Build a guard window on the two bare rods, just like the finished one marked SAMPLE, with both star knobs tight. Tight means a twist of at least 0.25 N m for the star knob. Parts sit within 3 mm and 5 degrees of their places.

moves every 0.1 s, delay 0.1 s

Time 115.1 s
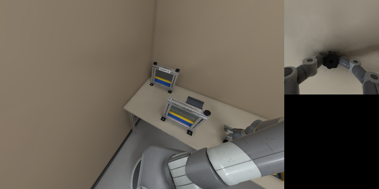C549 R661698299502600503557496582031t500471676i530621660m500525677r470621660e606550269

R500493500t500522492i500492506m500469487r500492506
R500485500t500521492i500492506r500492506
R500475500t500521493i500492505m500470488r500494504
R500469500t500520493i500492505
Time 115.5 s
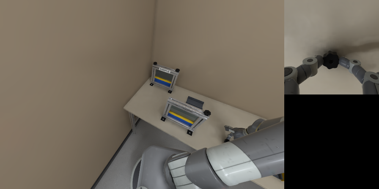C549 R661691299502600503556496582031t500471675i530611668m500525677r470608670e602547268

R499473500i500492505
R499481500i500492505e491492493
R500491500i500492505
hold
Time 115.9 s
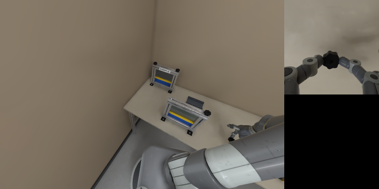C549 R661683299502600503557496582031t500471675i530602673m500525677r470604673e598543266

hold
hold
R499495505
R498490511
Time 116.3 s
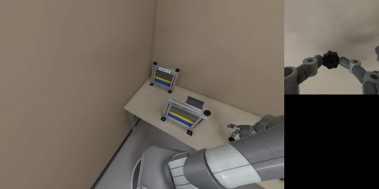C549 R661682300502600503557496582031t500471675i530598675m500525677r470604673e598543266

R496483520
R493476528500501500500
R489471534
R484469536499501500500
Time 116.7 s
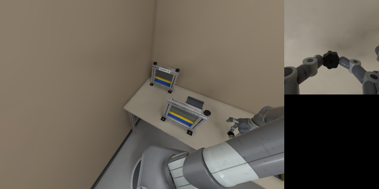C549 R659674310502600503557496582031t500471675i530598676m500525677r470604673e594540268

R481469536499502501500
R480469535
R477470532500501501500
R474470531500502501500
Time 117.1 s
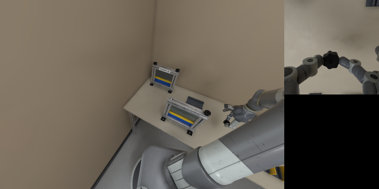C549 R650660325502600502559497581031t500471675i530598676m500525677r470604673e585536273

R471471530
R469472529499501500500
R467474527499502501500
R465474526
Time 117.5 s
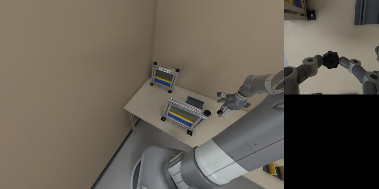C549 R637647338502600502561497579031t500471675i530598676m500525677r470604673e576532275

R463475524500501501500
R460477522499501501500
R458478519499502501500
R457479518
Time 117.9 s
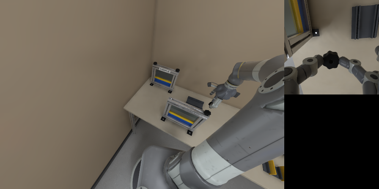C549 R620636349501600501563499578031t500471675i530598676m500525677r470604673e567529275

R456481516500501501500
R455483514499502501500
R453485512
R452486510500501501500
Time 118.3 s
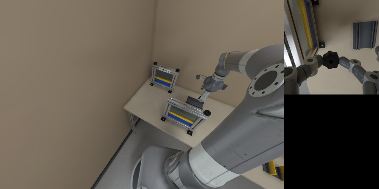C549 R600628355501600500565499576031t500471675i530598676m500525677r470604673e558526273

R452487508500501501500
R451489506
R451492504
R450493503
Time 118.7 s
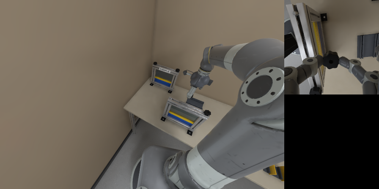C549 R576623359500600500566500575031t500471675i530598676m500525677r470604673e548524268

R452496500
R456498499
R462501498
R469504498
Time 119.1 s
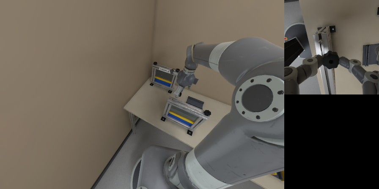C549 R558621359500600500566500575031t500471675i530598676m500525677r470604673e544523266

R480507498
R490508499
R496506499
hold
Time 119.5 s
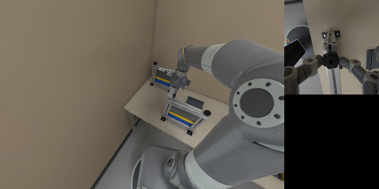C549 R550625358500600500566500575031t500471675i530598676m500525677r470604673e543523265

hold
hold
R501503501
R501506501
R501507501
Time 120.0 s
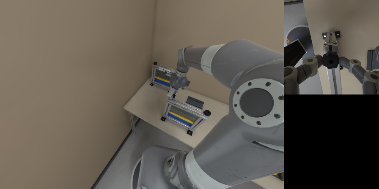C549 R550625358500600500566500575031t500471675i530598676m500525677r470604673e543523266

R500507500
R500507499
R500506500
R500504500
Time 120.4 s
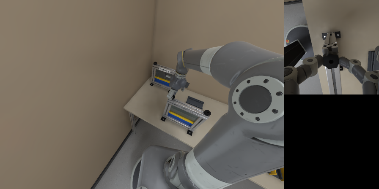C549 R550628358500600500566500575031t500471675i530598676m500525677r470604673e544523267

hold
R501500501m500472489r500504497
hold
R501500501500504500500
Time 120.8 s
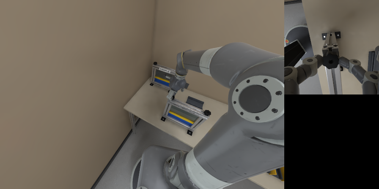C549 R550629358500600500566500575031t500471675i530598676m500525677r470603673e544523267

R501500501500520500500
R502500501500538500500t500517494m500476491
R502500501500546500500t500507498m500490497r500503499
R502500500500548500500t500499500m500501500r500501500
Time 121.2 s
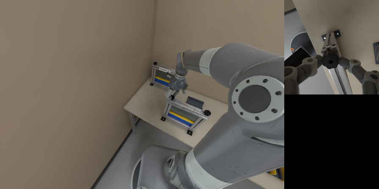C549 R550629358500600500589500545031t500470675i530598676m500525677r470602674e544523267

R502501502500532500500t500498500m500502500
R502503505500507501500t500498500m500503500r500498501
R507503512500492501500t500497500m500504500
R514502519500487500500t500490500i500511494m500512501r500509494e515504518
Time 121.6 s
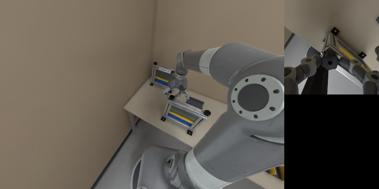C549 R551630360500600500599500514037t500466676i530598676m500527677r470602674e545524270

R522501522500487499500t500481499i500519488m500519500r500514491
R528501520500488500500t500474498i500519488m500524500r500517488
R528501515500487500500t500478498i500514489m500518500r500514489
R525500511500487500500t500484498i500508493r500508493
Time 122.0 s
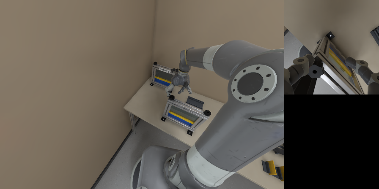C549 R560631368500600500595501532083t500441675i530616664m500548678r470616665e552526277

R522500503500486499500t500494499i500505496r500506494
R521500494500486499500t500501500i500509492
R517500483500485500500t500505501r500503497
R511501474499482500500t500504501i500505496
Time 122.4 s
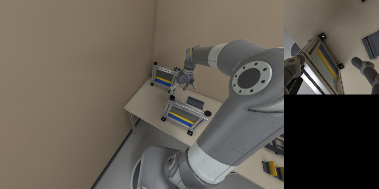C549 R567630371500600501589499545097t500433674i530620661m500554678r470623658e555527278

R496500476500482500500t500498501i500504497
R484501485500484500500t500498501i500502498
R478501491499485500500
R474501494499486500500
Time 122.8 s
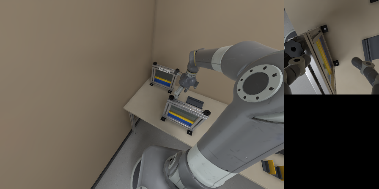C549 R568630364500600500577500564087t500444676i530625657m500554678r470624657e551525273

R471500500500487500500t500494500i500502498
R469500507500488500500
R474500514500488500500
R481500518500488501500t500501500
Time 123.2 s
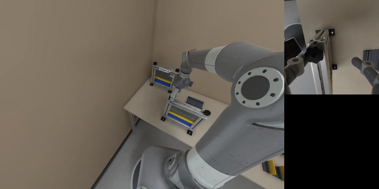C549 R557631364501600500561500579093t500438676i530623659m500554678r470624657e549525273

R487500520500488501500t500503500
R492501522500488500500t500505500
R498500522500488500500t500506500
R505500521501487500500t500508501
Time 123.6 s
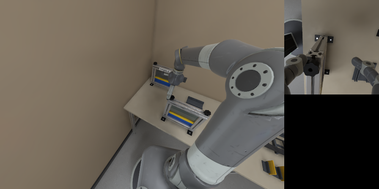C549 R550631372500600499545500589096t500435675i530623659m500554678r470624657e552527280

R513500516501487500500t500509501
R519500509500486500500t500510501
R522501499500485500500t500506500
R519501491501486500500
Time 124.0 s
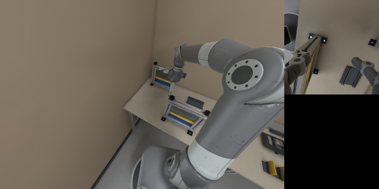C549 R554631379500600499529500596086t500445676i530623659m500554678r470624657e556529285

R509500486501486500500t500499500
R500500482500486500500t500498500
R495500481500487500500t500496500
R489500479500488500500t500494500
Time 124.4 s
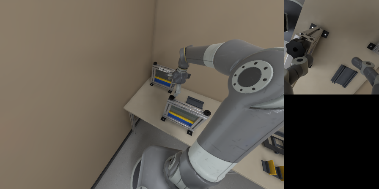C549 R558631374500600500507500600082t500449676i530623659m500554678r470624657e556528281

R481500482500488500500t500493500
R474500486499488500500t500492499
R471500492499488500500
R471500499500488500500
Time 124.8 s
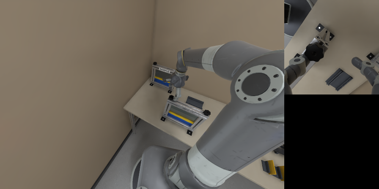C549 R550631366500600500485500599091t500439676i530623659m500554678r470624657e550525274

R474500505500488500500t500503500e503502506
R477500510499488500500t500505501
R482500515500488501500t500507501
R488500520500488501500t500510501
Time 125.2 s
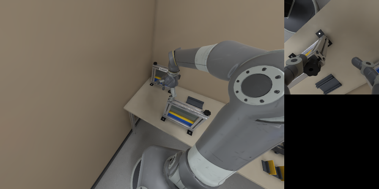C549 R540631368500600500467501594096t500435675i530623659m500554678r470624657e552526278

R497500521500487500500t500512501
R507500520501486500500t500511500
R515500514501485500500t500507500
R518500505500486500500t500502500
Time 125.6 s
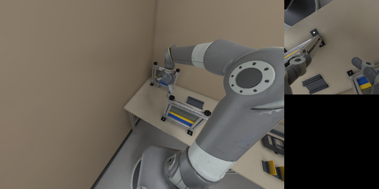C549 R538631375500600500452500588084t500446676i530623659m500554678r470624657e555528283

R515500496500487500500t500499500
R513500488501487500500t500497500
R510500482501487500500t500495500
R507501477500488500500t500492500
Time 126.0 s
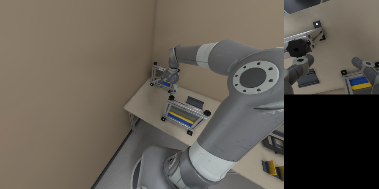C549 R545631374500600500435500576080t500451676i530623659m500554678r470624657e556528282

R500500475499488500500t500490500
R491500473499488500500t500490500
R485500476500489500500t500494500
R481500480500489500500
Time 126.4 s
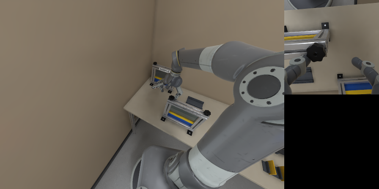C549 R545631364500600501419500559090t500440676i530623659m500554678r470624657e549524271

R479500486499488500500
R476500492499488500500t500503500
R476500498499488500500t500505500
R477499504500487501500t500508500
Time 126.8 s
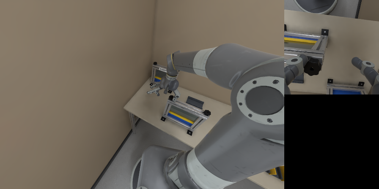C549 R536631358501600500410500543096t500434675i530623659m500554678r470624657e545523268

R482499512500487501500t500511501
R490500519500486500500t500511501
R501500521501485500500t500508500
R509501517500485500500t500503500
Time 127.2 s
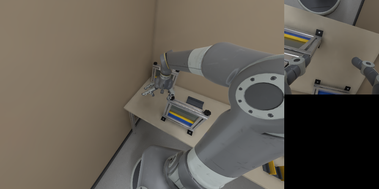C549 R529631362500600500403500526084t500446676i530623659m500554678r470624657e549525274

R514500508500486500500t500499500
R518500502501487500500t500503500i500502498m500499500
R523500495501487500500t500509500m500491500
R528500489500488500500t500512500m500488500
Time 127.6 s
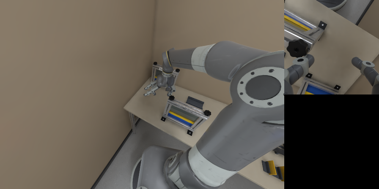C549 R534631365500600500400500507079t500452676i530623659m500554678r470624657e552525275

R533500485499488500500t500511500i500502498m500488500
R536500479499489500500t500511501m500488500
R527500479499493500500t500511501m500488500
R510500489500498500500t500498500m500488500
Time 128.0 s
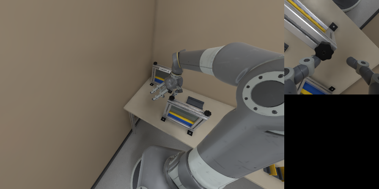C549 R549631359500600500401500485048t500467676i530622660m500539678r470624657e548524267

Rm500488500
Rt500503499m500499499
Rt500514497i500501499m500490496r500499502
R500499500500504500500t500526493i500498502m500475490r500496503
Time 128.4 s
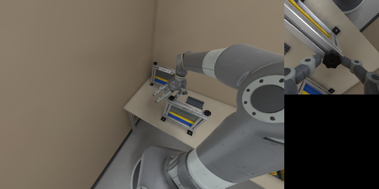C549 R550631358500600500401500484039t500466676i530622660m500529678r470624657e548523267

R500500501500521500500t500532487i500495504m500460481r500493506
R500500500500539500500t500531487i500492506m500459481r500492506
R499499501500547500500t500531486i500492506m500458480r500492506
R499499501500548500500i500492506r500492506
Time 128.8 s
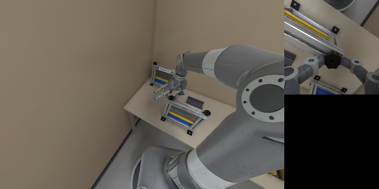C549 R550631358500600500401500515030t500474675i530616664m500528676r470618662e547523267

R500499501500548500500i500492505r500492505
R500499502500548500500r500492505
R500499502500549500500i500497502r500492505
R500499502501548500500i500495503r500492505
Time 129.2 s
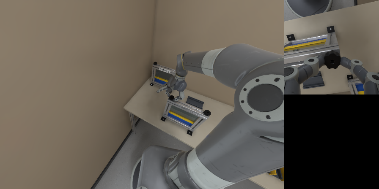C549 R551631358500600499445500583030t500474675i530606671m500527676r470608669e547524268

R500499502501548500500r500492504
R501499502500548500500i500497501r500492504
R501499502500549500500i500498501r500493504
R501499502500549500500i500498501
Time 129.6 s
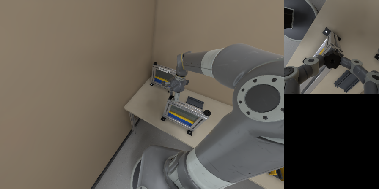C549 R550631358500600500506500600030t500474675i530602674m500527676r470599674e546523267

R502499502500548500500i500496502
R502499502500545500500
R502499502501528499500
R503499502501510499500
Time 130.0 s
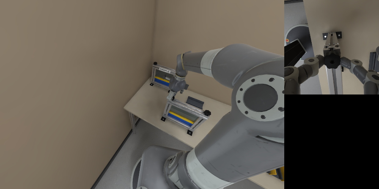C549 R550631358500600499574501567030t500474675i530599675m500527676r470595677e545523267

Rt500531486i500498501
hold
R503499502500503500500
R503499502500520500500
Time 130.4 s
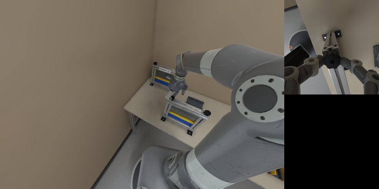C549 R550631358500600500577500564030t500474675i530597676m500527676r470595677e545523267

R503499502500537500500
R503499501501530500500
R503499501501513500500
hold
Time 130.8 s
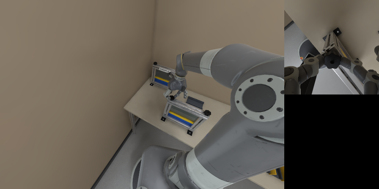C549 R550631358500600500595500533030t500474675i530597676m500527676r470595677e545523267

hold
R503499501500521500500
R503499501500540500500
R503499501500532500500
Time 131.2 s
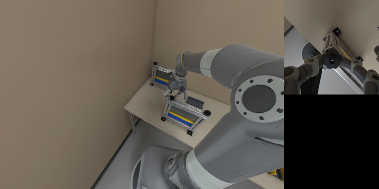C549 R550631358500600500598500519030t500474675i530597676m500527676r470595677e545523267

R504499500500514500500
hold
hold
R504498500t500520493m500474490
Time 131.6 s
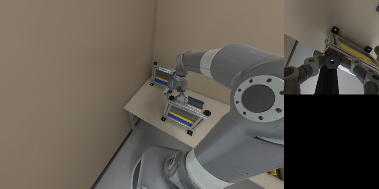C549 R550631358500600500600500492030t500474675i530597676m500527676r470595677e545523267

Rt500503499m500495499
Rt500499500m500501500
R503498500t500498500m500502500
Rt500498499m500504500
Rt500494499i500505497m500507500r500505497
